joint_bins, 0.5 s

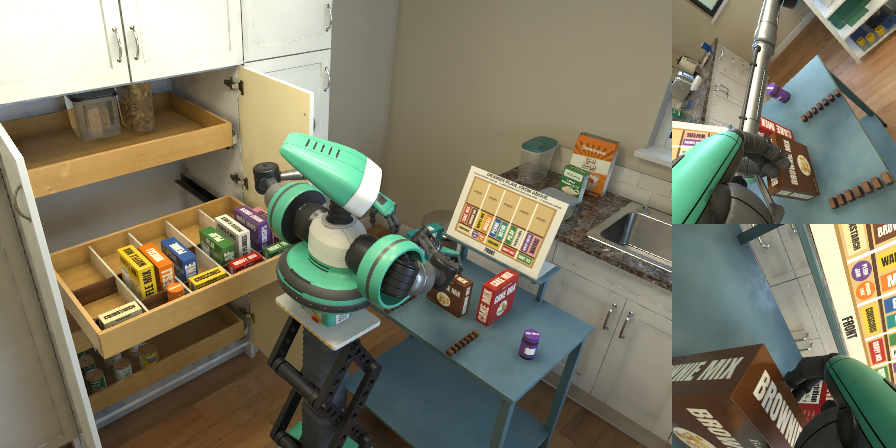R joints 63 -3 -81 50 15 -82 51, 588 -19 940, -1 -50 -86, 100 -1 -1, 66, tips 15 6 124, 23 87 125, 6 87 125, -10 40 66, -22 39 59. L joints 74 76 -69 126 100 -58 -37, 390 172 1136, 21 4 -98, -18 98 0, 69, tips 15 -5 125, 24 -89 125, 7 -89 125, -10 -40 66, -21 -39 60. Torso joints 390. Base. Camera -910 -974 2153, 59 63 -50, 75 -66 4

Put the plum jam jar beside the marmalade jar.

128 128 128 128 128 128 128 132 128 136 128 128 121 128 128 121 128 128 128 128 128 128 128 128 128 128 128 128 128 128 183 128 128 128 128 128 128 128 128 128 128 128 128 128 128 128 128 128 128 128
